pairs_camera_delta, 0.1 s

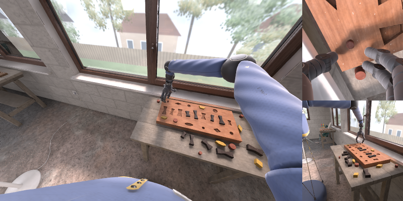R 152 -16 1030, -3 73 68, -65 50 -57, 50, tips 0 -41 176, 15 33 178, -15 31 178. Base. Camera 791, 0 -71 -71

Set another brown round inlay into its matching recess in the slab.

position x=-44 y=-8 z=+13 rotation rx=+1.5 ry=+6.0 rz=+3.9 grip=-2 thumb thumb_x=+0 thumb_y=+5 thumb_z=+0 index index_x=+0 index_y=+2 index_z=+0 middle middle_x=+0 middle_y=+2 middle_z=+0 | base forward=+0 left=+0 turn_left=-0.1
